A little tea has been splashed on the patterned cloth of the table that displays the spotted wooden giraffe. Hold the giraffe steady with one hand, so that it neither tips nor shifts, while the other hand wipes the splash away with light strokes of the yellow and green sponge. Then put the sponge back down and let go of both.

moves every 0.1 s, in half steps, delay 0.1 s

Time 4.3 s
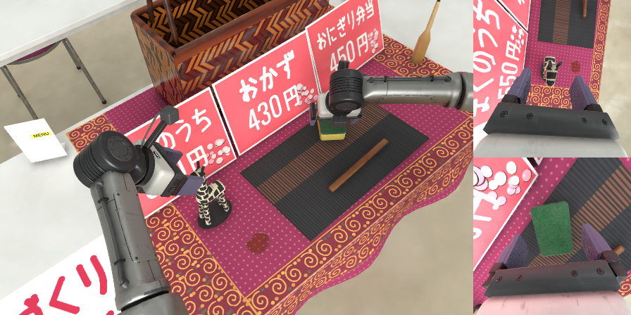C553 R543690424500591541600500498094e622642387 L460651357552577538559500419068e470632267

R499528511 L522536516
R501524510 L517532514e504510499
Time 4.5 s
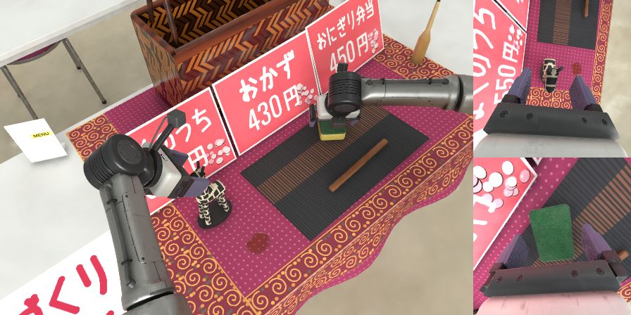C553 R543694425501591541600500499094e622643386 L463655359552577538559500419068e471634268

R499516508 L515526511e503508500
R500508506 L507516505
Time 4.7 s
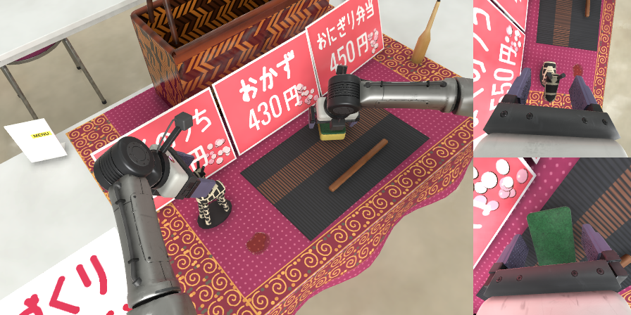C553 R543695426500591541600500498094e621644386 L464657360552577538559500419068e471635268

hold
hold
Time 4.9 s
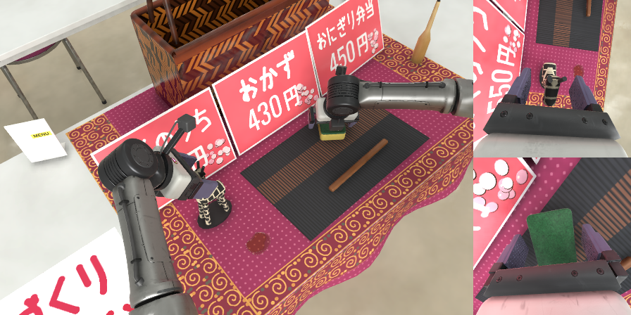C553 R543695426500591541600500499094e621644386 L464658360552577538559500419068e471635268

R500500500500500500460 L500500500500500500460
R500500500500500500460 L500500500500500500460
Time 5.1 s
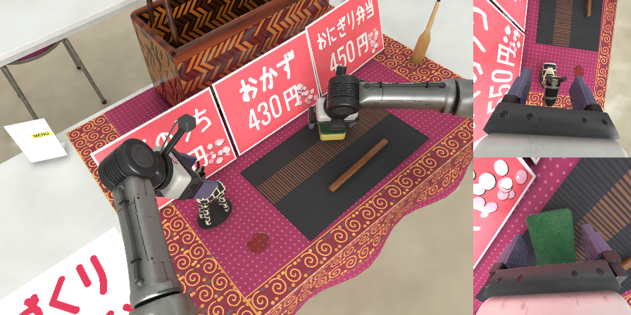C553 R543695426500591541600500499094e621644386 L464658360552577538559500419068e471635268

R500500500500500500460 L500500500500500500460
R500500500500500500460 L500500500500500500460
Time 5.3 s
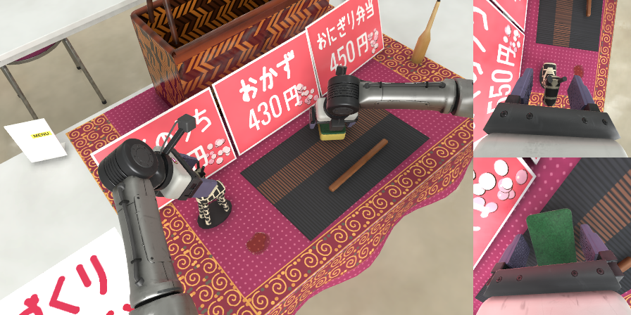C553 R543695426500591541600500499075e621644386 L464658360552577538559500419048e471635268

L500500500500500500468
hold
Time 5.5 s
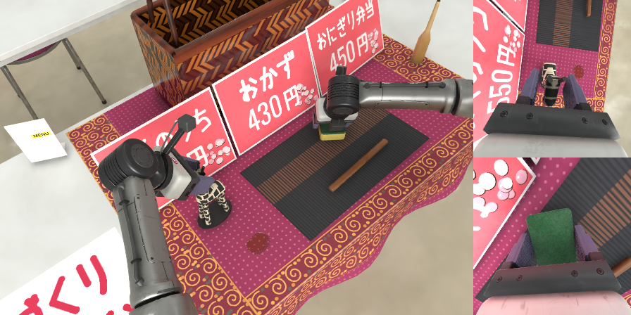C553 R543695426500591541600500499062e621644386 L464658360552577538559500419035e471635268

hold
hold
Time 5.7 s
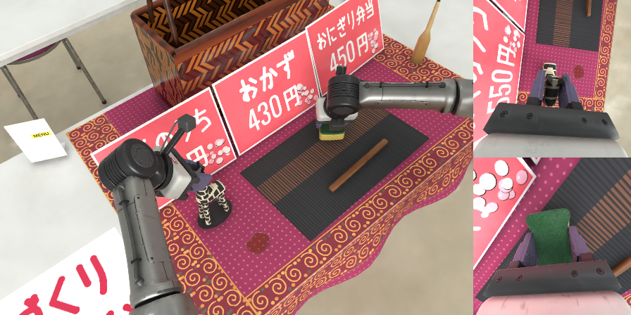C553 R543695426500591541600500499050e621644386 L464658360552577538559500419022e471635268

hold
hold
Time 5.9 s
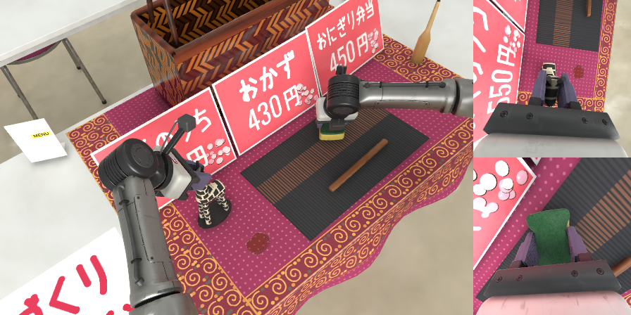C553 R543695426500591541600500499050e621644386 L464658360552577538559500419022e471635268

R500488500
R499474498
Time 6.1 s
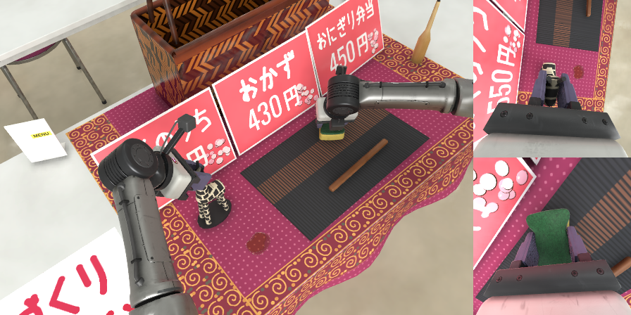C553 R543693426500591541600500498050e621644386 L464658360552577538559500419022e471635268

R494450490
R488438476500498500500
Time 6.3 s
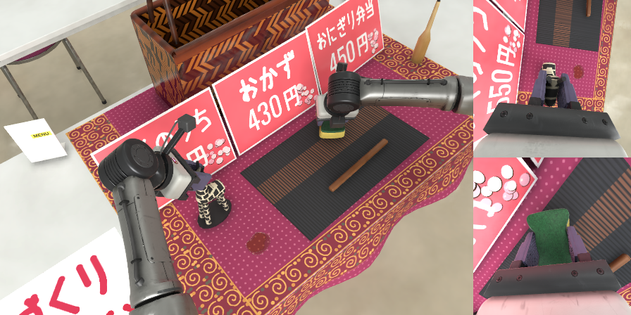C553 R542688425500591541600500499050e621642387 L464658360552577538559500419022e471635268

R472446453500490500500
R460466429500484500500
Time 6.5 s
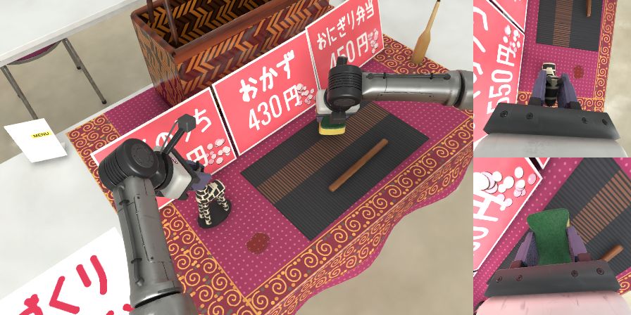C553 R539683419498591541600500503050e621640387 L464658360552577538559499419022e471635268

R450488411499482498500e471494491
R447498405500482500500
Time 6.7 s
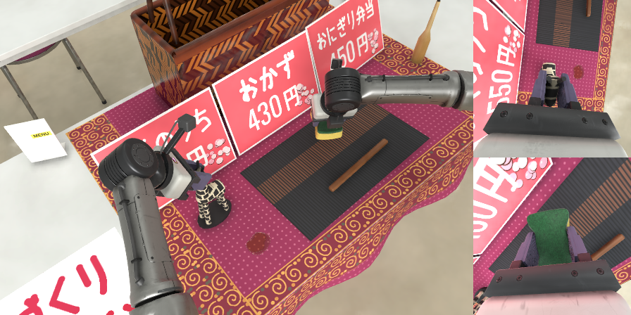C553 R535682412497591541600500508050e618639386 L464658360552577538559500419022e471635268

R446502404500480500500
R447502403500480500500
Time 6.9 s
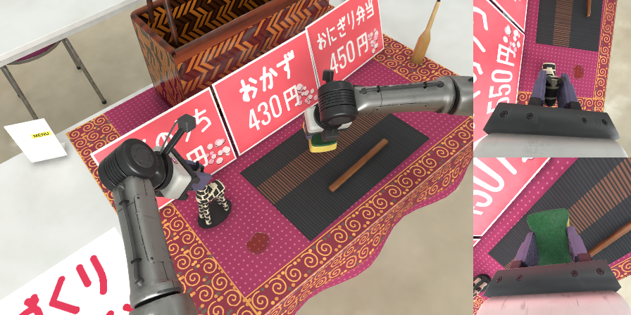C553 R528682400493591540599500517050e614640384 L464658360552577538559500419022e471635268

R446502401500480500500
R445502402500482500500e450506472
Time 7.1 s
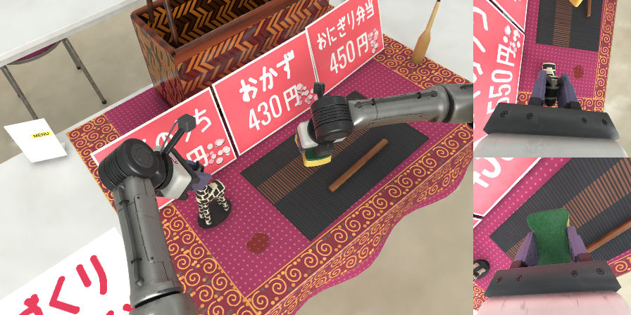C553 R524682392491591540597500522050e609641382 L464658360552577538559500419022e471635268

R446504404499482498500e447504469
R446502404499482498500e444502466
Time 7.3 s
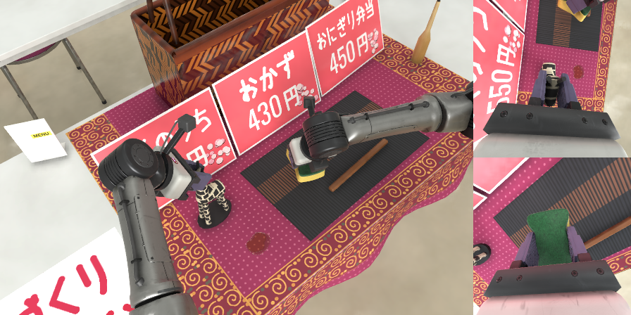C553 R516682379488591539595500530050e603642379 L464658360552577538559500419022e471635268

R446508404498480501500e446502465
R449512407498480501500e449506462
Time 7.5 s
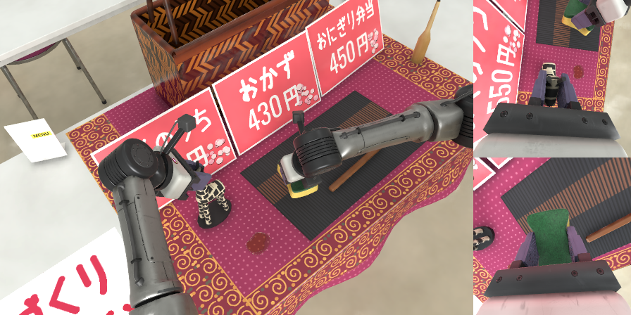C553 R512683372486591538594500535050e598642375 L464658360552577538559500419022e471635268

R452518414500482500500
R457524420500486500500
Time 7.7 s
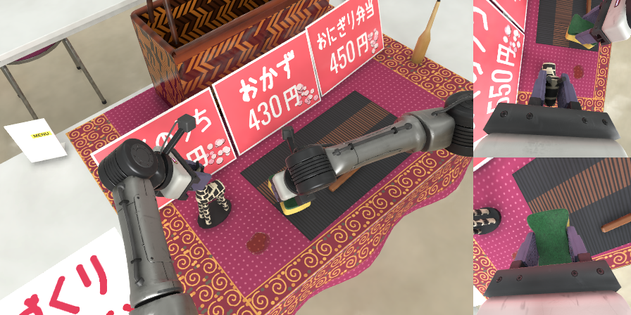C553 R507685362483591537591500542050e592643371 L464658360552577538559500419022e471635268

R461528428500486500500
R465530435500488500500
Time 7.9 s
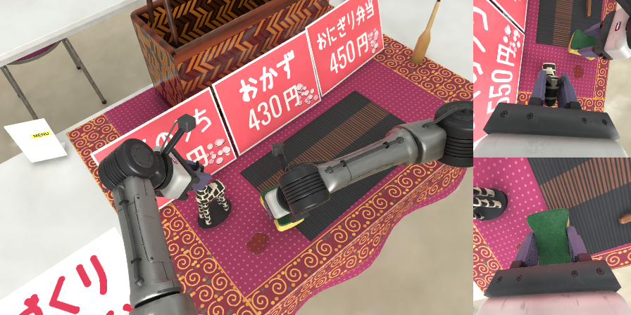C553 R503688355482591536589500546050e588645366 L464658360552577538559500419022e471635268

R474524451500490500500
R482516468498494501500
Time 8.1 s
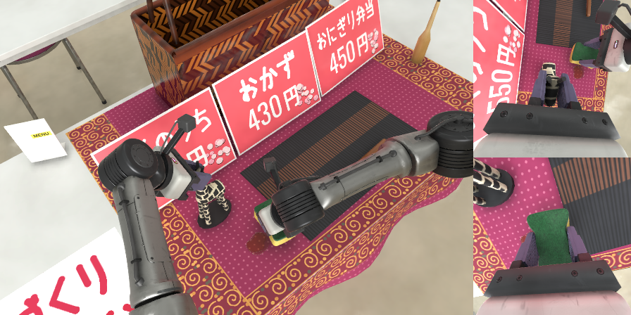C553 R499691348480591535587500550050e585647362 L464658360552577538559500419022e471635268

R491508487
R497504497500498500500
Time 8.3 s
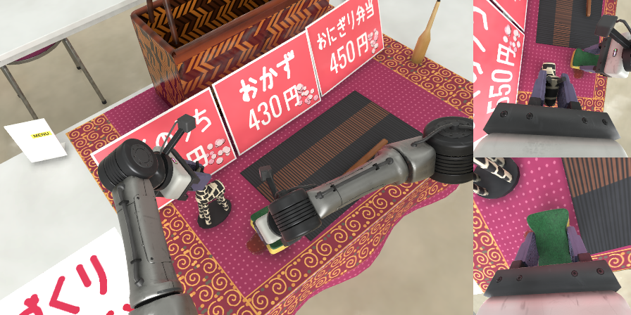C553 R498691347480592535587500550050e584647361 L464658360552577538559500419022e471635268

hold
hold
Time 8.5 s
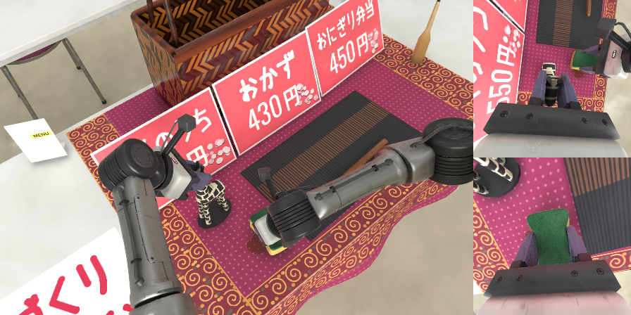C553 R498692347480592535586500551050e584647361 L464658360552577538559499419022e471635268

R500510500
R500522500
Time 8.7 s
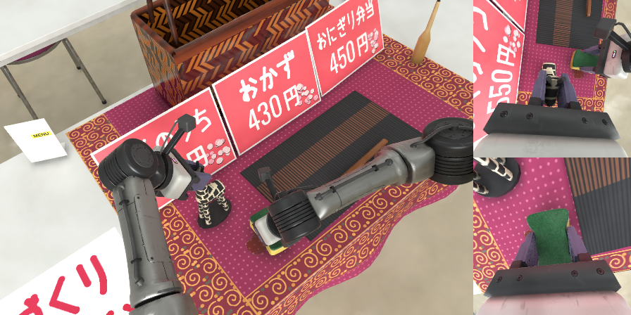C553 R498692347480591535586500551050e584648361 L464658360552577538559500419022e471635268

R495528497
R488524492
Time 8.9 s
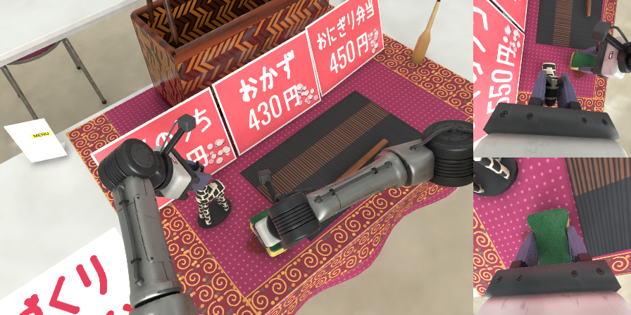C553 R498695347480592535586500551050e584649360 L464658360552577538559500419022e471635268

R477514486e478496477
R465508478
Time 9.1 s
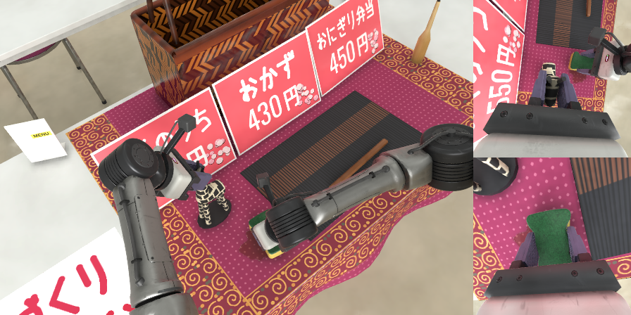C553 R496696346480591535586499550050e582649358 L464658360552577538559500419022e471635268

R458504473
R457504471 L499500498
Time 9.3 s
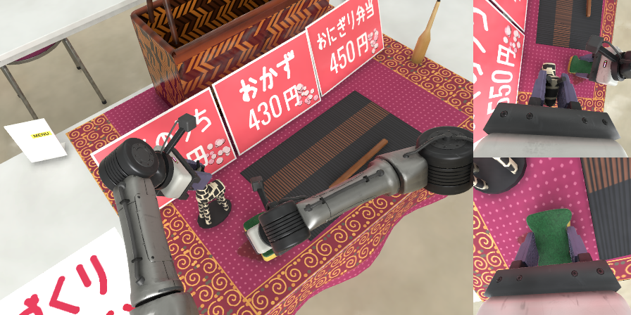C553 R491697343480591535586499550050e578648354 L464658360552577538559500419022e471635268

R458502473
R464502473
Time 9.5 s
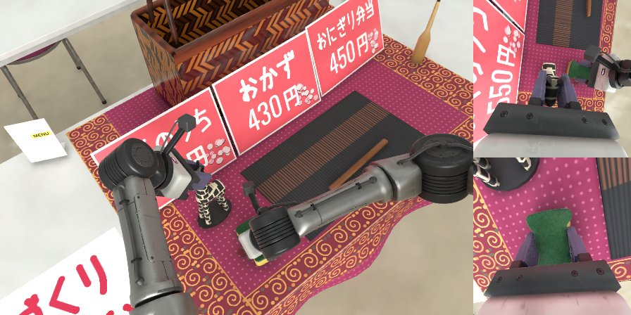C553 R487697341480591535586499550050e575647349 L464658360552577538559500419022e471635268

R482502479
R504504489
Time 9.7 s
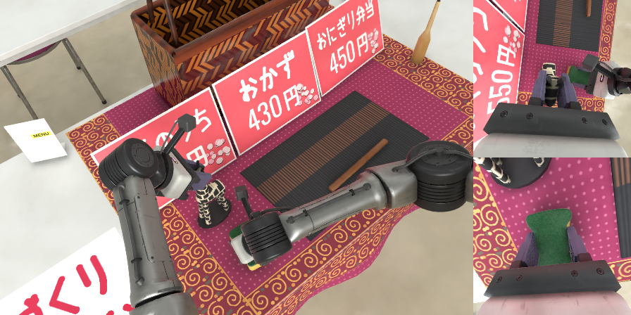C553 R486696339480591535586500550050e573647347 L464658360552577538559500419022e471635268

R532504507
R551504519
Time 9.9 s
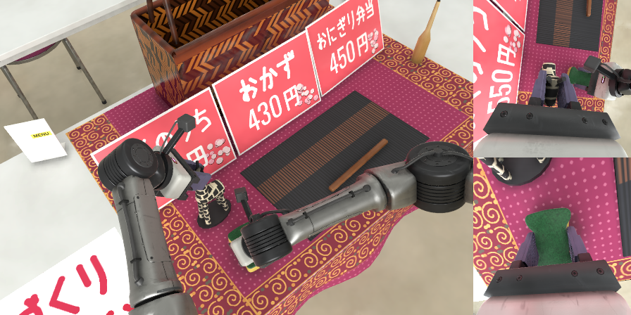C553 R488696339479591535586500551050e575648349 L464658360552577538559500419022e471635268

R560504530e547508560
R557504532e544504554
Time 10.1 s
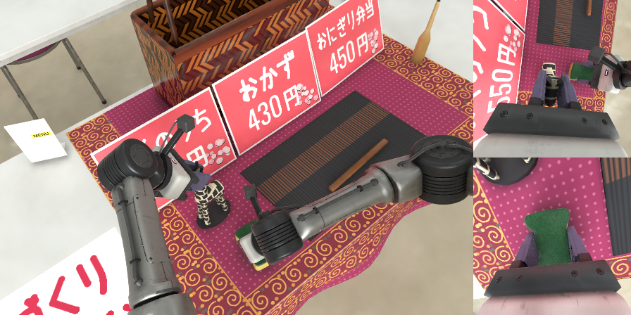C553 R493696342479591535586501551050e580649355 L464658360552577538559500419022e471635268

R535504531
R506504522
